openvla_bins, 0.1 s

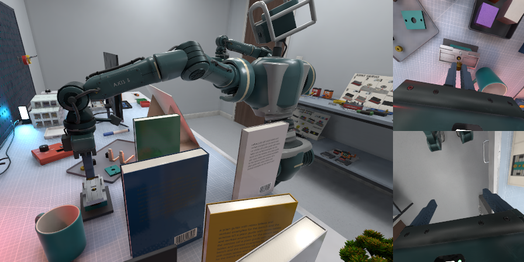R 139 -331 1211, -5 93 38, -86 15 -48, 110. L -294 111 534, -5 92 38, 49 36 -80, 11. Base. Camera 432, 5 -93 -38

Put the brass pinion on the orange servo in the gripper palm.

128 128 128 128 128 128 255 128 134 130 128 128 128 0 128 128 128
